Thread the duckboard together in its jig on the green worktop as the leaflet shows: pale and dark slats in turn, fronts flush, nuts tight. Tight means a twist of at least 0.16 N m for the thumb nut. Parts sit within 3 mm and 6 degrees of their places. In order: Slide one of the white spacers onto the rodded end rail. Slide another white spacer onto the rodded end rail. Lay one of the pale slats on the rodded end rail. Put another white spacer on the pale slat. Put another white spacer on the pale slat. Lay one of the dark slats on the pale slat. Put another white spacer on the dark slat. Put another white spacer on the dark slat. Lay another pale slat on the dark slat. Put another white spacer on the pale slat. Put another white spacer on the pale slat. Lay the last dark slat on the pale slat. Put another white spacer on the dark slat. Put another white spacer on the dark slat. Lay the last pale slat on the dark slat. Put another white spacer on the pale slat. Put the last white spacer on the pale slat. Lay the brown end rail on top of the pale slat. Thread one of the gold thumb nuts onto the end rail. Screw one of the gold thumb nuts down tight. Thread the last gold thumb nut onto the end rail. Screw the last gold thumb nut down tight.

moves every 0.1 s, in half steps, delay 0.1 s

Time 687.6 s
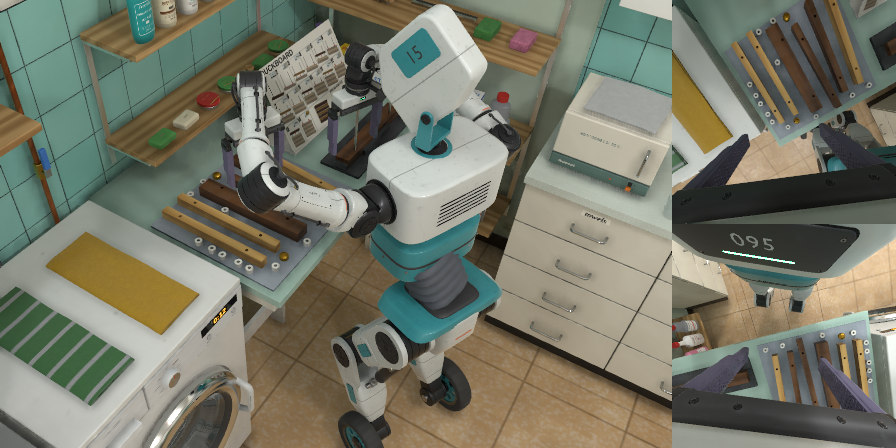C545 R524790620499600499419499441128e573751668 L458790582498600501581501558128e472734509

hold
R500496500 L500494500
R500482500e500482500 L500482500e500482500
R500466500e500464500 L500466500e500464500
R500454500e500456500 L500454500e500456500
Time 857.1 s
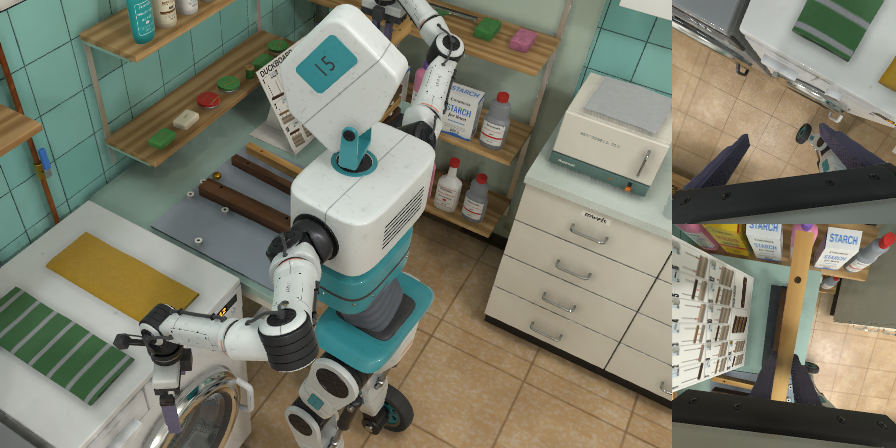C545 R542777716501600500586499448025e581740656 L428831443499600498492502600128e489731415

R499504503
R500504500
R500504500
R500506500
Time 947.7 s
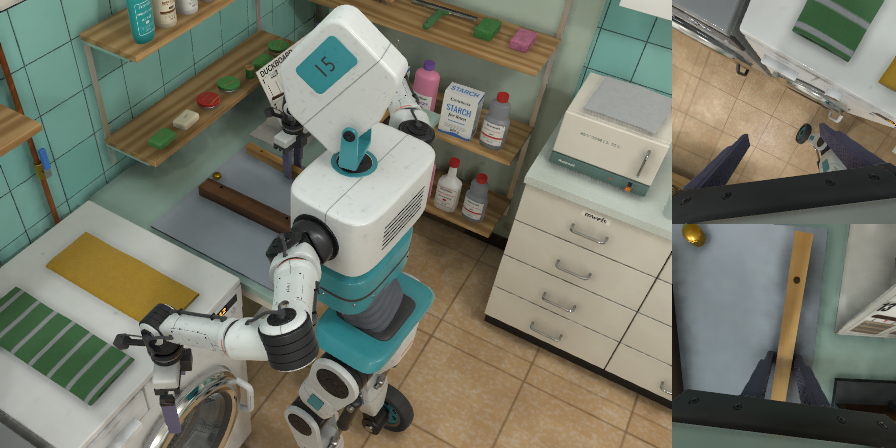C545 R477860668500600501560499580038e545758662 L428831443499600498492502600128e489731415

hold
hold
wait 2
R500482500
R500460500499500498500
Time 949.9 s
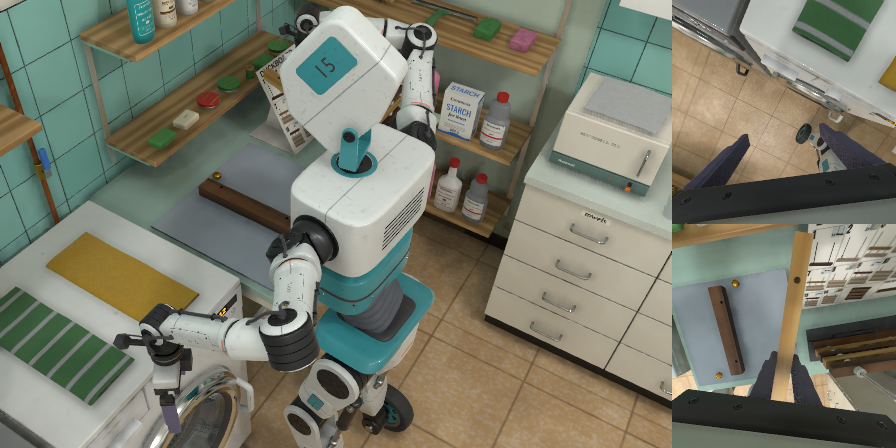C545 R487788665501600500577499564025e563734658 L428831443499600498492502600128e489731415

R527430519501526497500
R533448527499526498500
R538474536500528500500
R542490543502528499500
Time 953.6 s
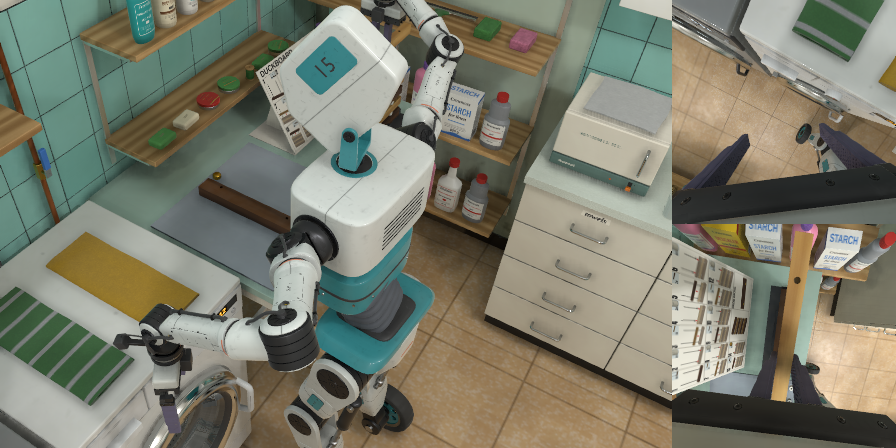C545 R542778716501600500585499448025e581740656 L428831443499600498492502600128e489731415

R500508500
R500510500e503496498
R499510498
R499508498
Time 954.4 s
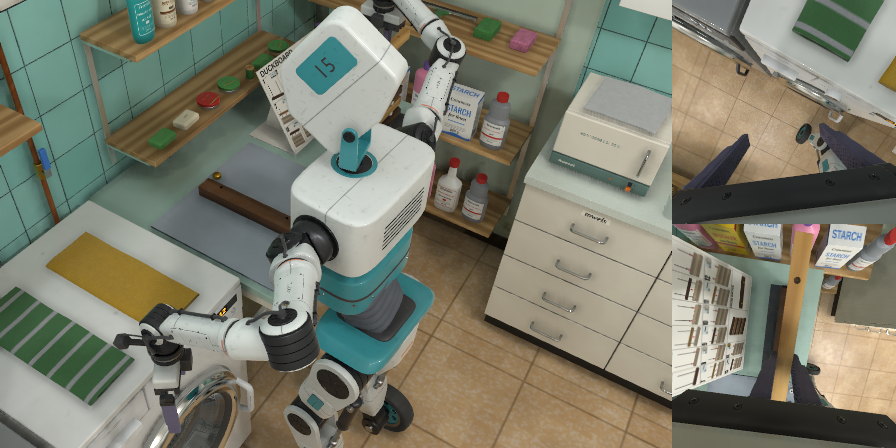C545 R542783716501600500585499448025e582742656 L428831443499600498492502600128e489731415

hold
R500500500
R500508500
R500518500
R500528500
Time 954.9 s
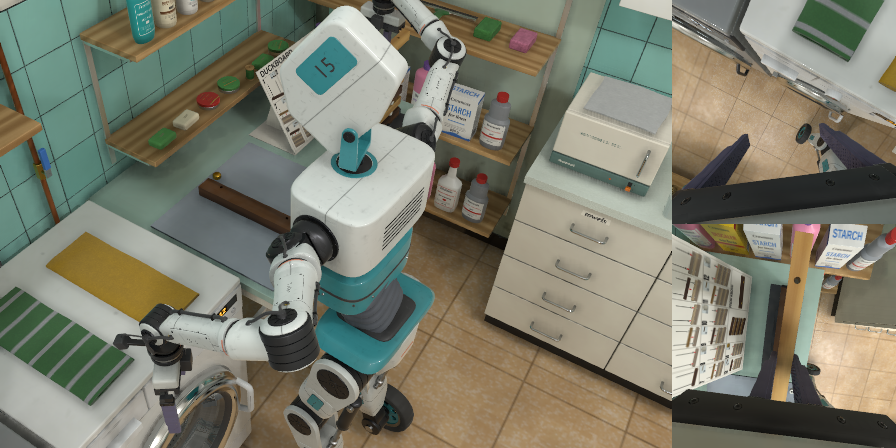C545 R542785716501600500585499448025e583742656 L428831443499600498492502600128e489731415

R500534500
R500536500
R500538500
R499538498
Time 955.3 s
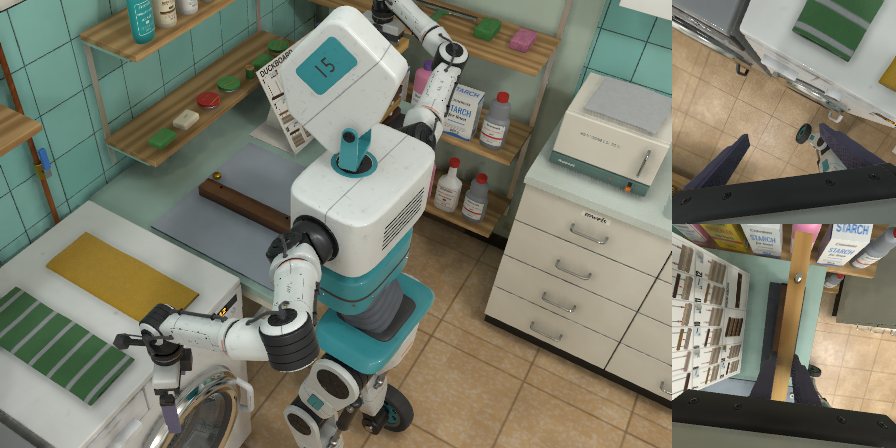C545 R542792716502600500585499448025e585746656 L428831443499600498492502600128e489731415

R500536500
R500528500
R500518500
R499510498
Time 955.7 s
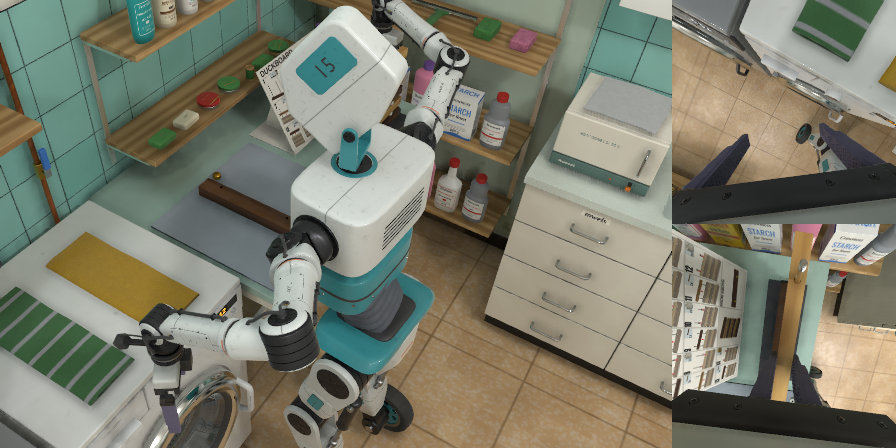C545 R542800716501600500585499448025e587749656 L428831443499600498492502600128e489731415

hold
R500498500
hold
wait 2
R500500500500500500515
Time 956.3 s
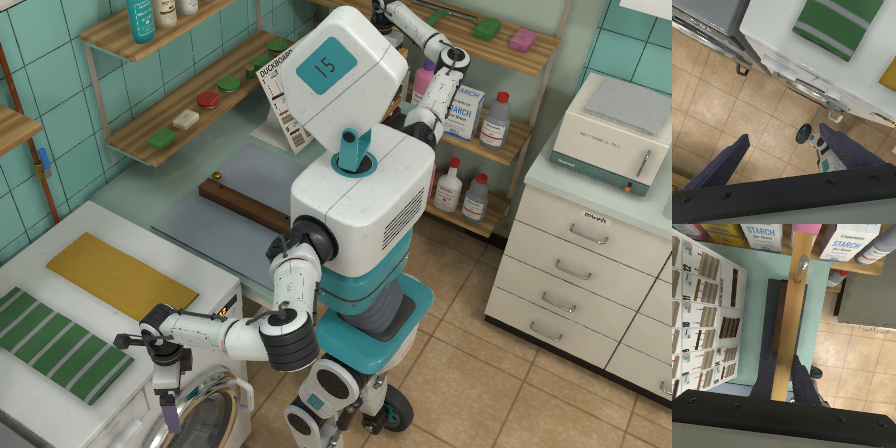C545 R542801716501600500585499448025e587750656 L428831443499600498492502600128e489731415

R500500500500500500512
hold
hold
R500498500
R500488500
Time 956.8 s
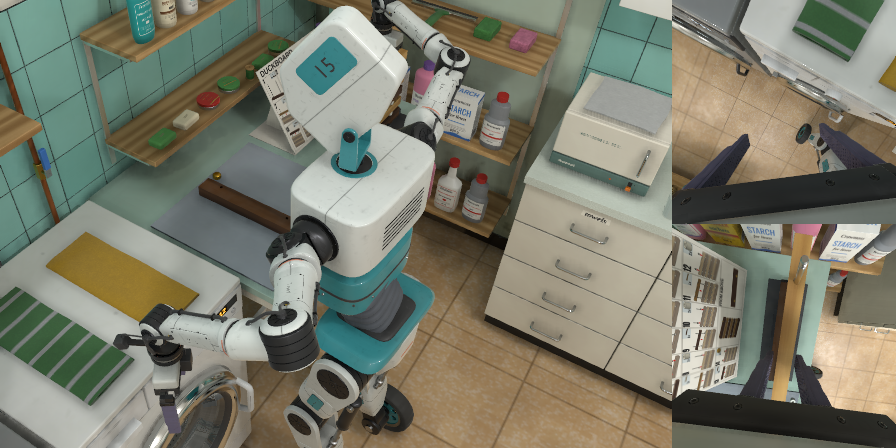C545 R542801716501600500585499448036e587750656 L428831443499600498492502600128e489731415

R502476499
R501462497
R499454498
R499460498
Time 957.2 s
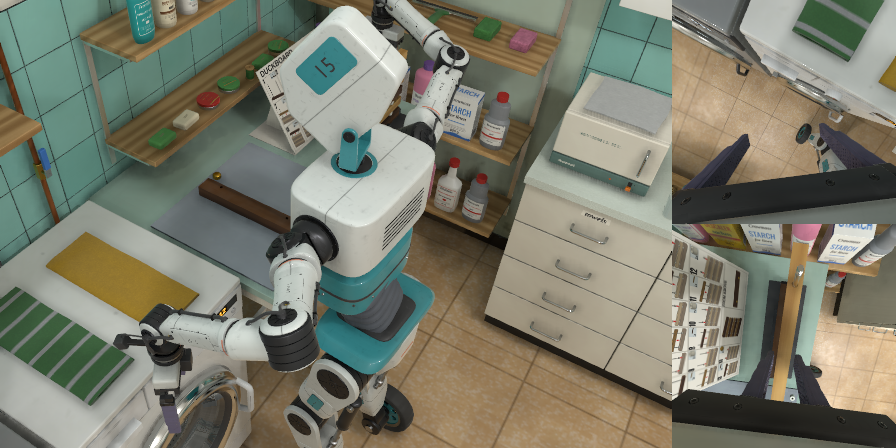C545 R542796716501600500585499448037e586748656 L428831443499600498492502600128e489731415

R500474500
R501490502
hold
R500500500
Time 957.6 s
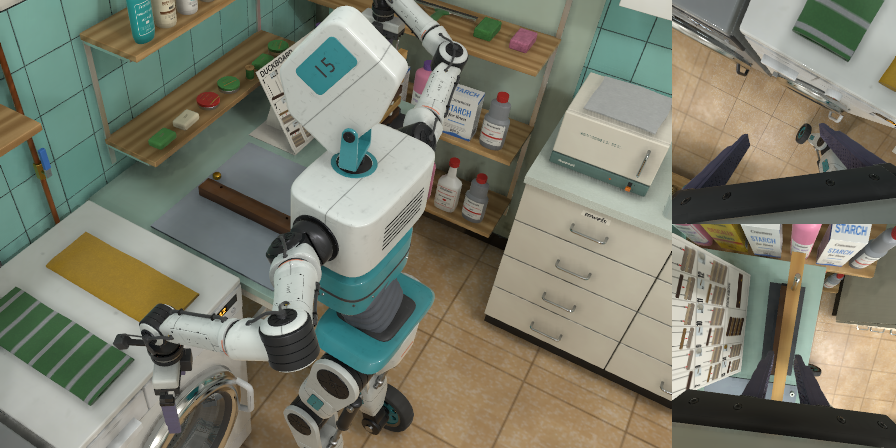C545 R542789716501600500585499448037e585746656 L428831443499600498492502600128e489731415

hold
R497500499
R481496499500498500500
R462492501502496499500
R438488500503492498500
R423488497503490498500
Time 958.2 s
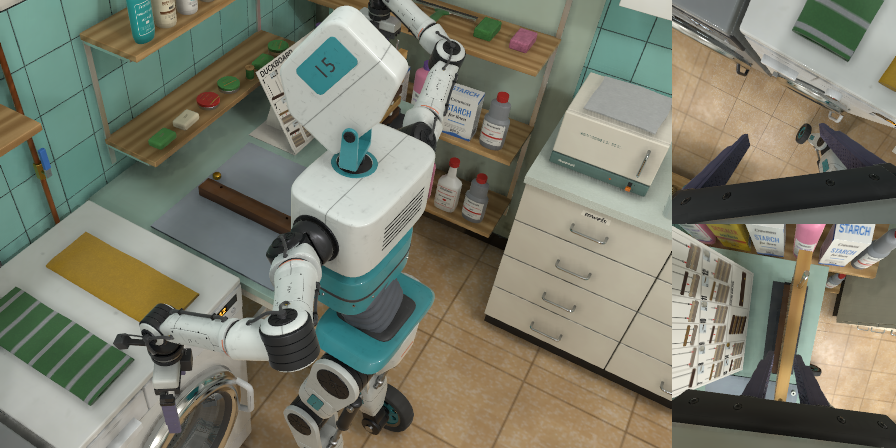C545 R538789716502600501586499449037e582744657 L428831443499600498492502600128e489731415

R422492484505492497500e459472504
R428496469505492497500
R441500451504492500500
R452504435504494500500
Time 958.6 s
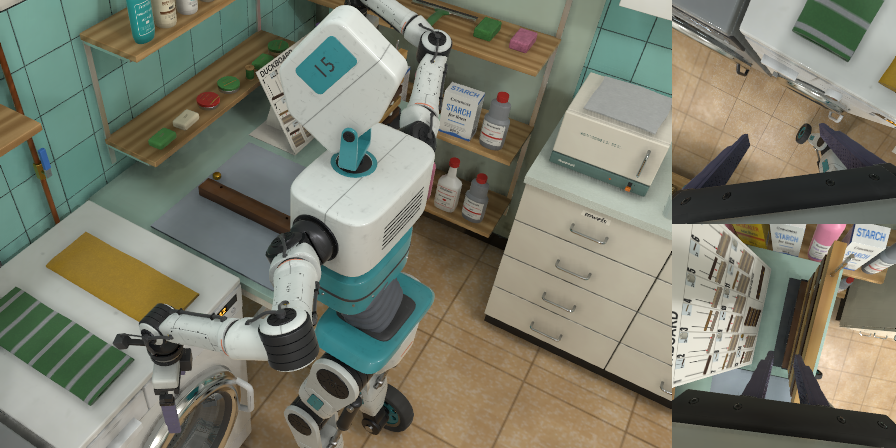C545 R523787714504600504589498454037e573738658 L427831443499600498492502600128e489731415

R459506427504494500500
R460508424503492498500
R460510424503492498500e501492497
R460510424503494498500
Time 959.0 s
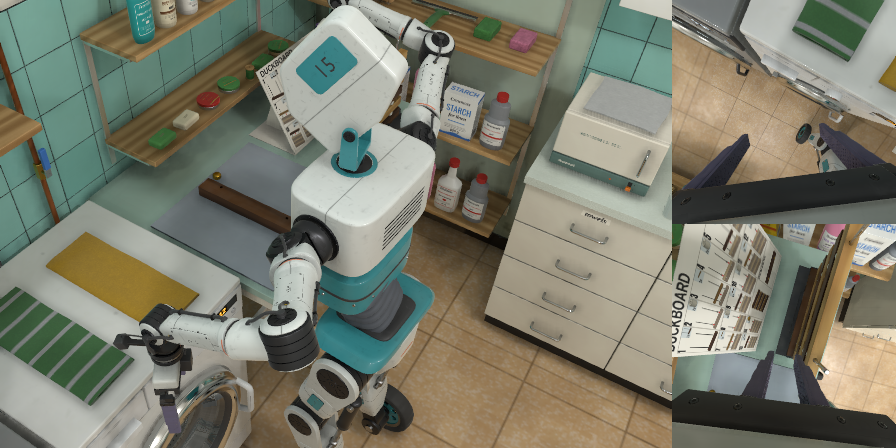C545 R511788697505599509592499460037e575739657 L428831443499600498492502600128e489731415

R468516426503496498500
R476526428503496498500
R492542436504496500500
R506558442504498500500
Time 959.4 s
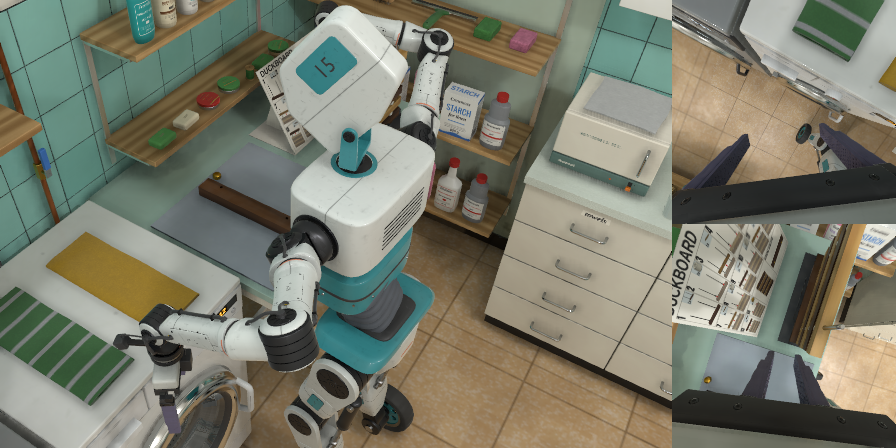C545 R504792681507599513593499463037e574738657 L427831443499600498492502600128e489731415

R514568447503500498500
R512568448503500498500
R514566447503500498500
R517566447503500498500
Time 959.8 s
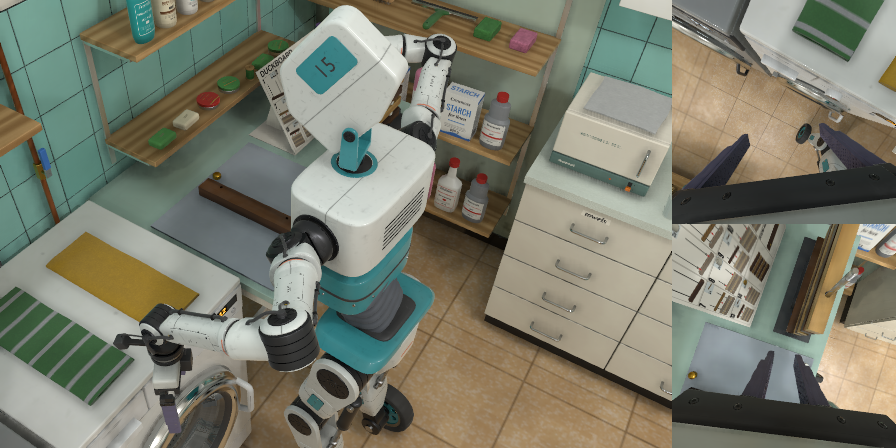C545 R506806668508598518593499464037e577742658 L428831443499600498492502600128e489731415

R516566450503500498500
R517566452505500497500e498526508
R525568459505500497500
R536570466503500498500
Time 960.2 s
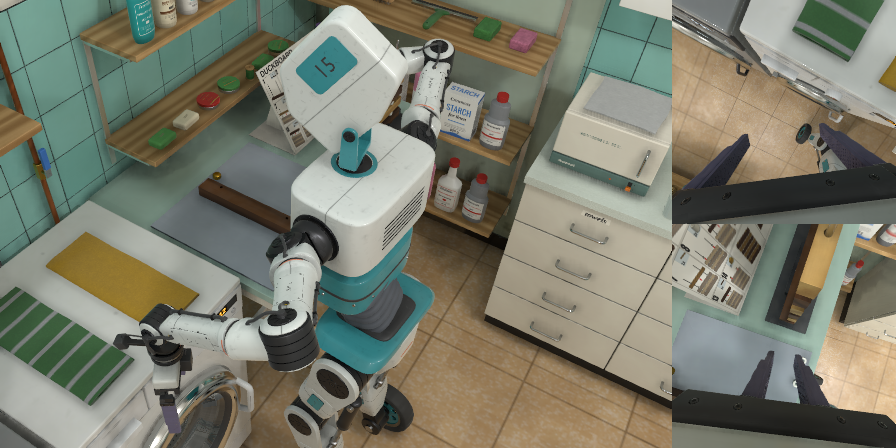C545 R509820657509597522593499464037e577747659 L428831443499600498492502600128e489731415

R544570476504500500500e524542498
R546570484506500499500
R542568486505500497500e521540497
R534566488503500498500 Le500500500
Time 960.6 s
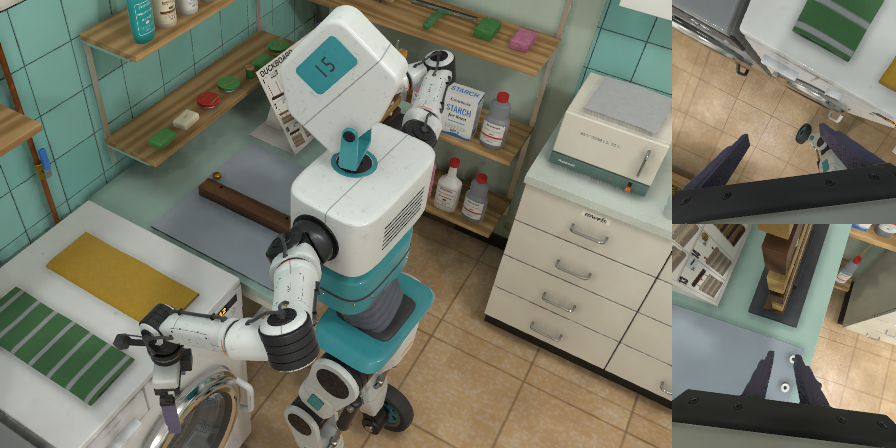C545 R517834652511596525593499464037e580755659 L428831443499600498492502600128e489731415

R523560492503500498500e504530500 Le497496499
R513554495
R508542498
R503524501
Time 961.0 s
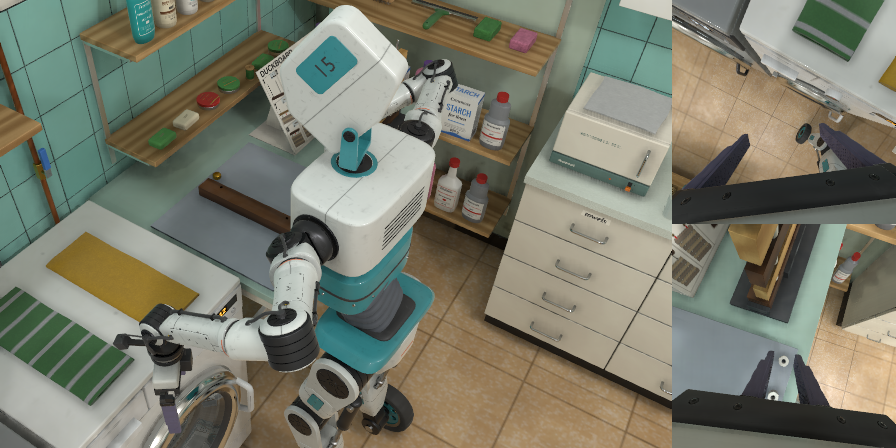C545 R524850649512595528593499464037e581762659 L428831443499600498492502600128e489731415

R500512500
hold
hold
hold
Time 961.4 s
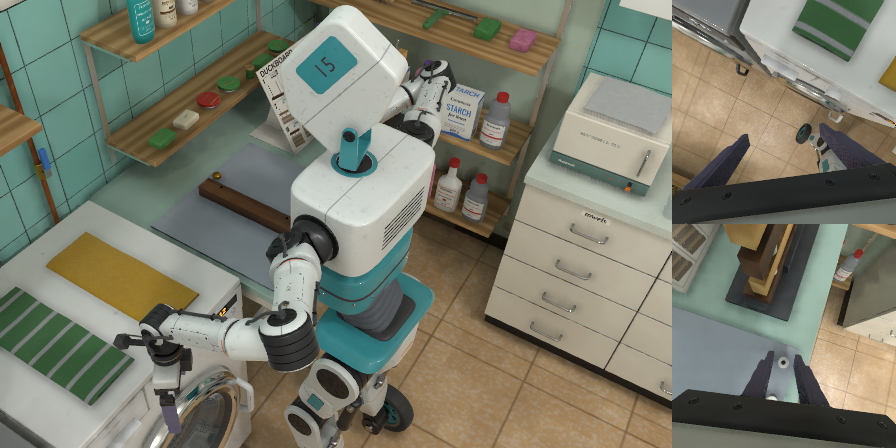C545 R524853649512595528593499464037e580763659 L428831443499600498492502600128e489731415

R502506499
R502512499501500502500
R500516500
R500518500
R502518499
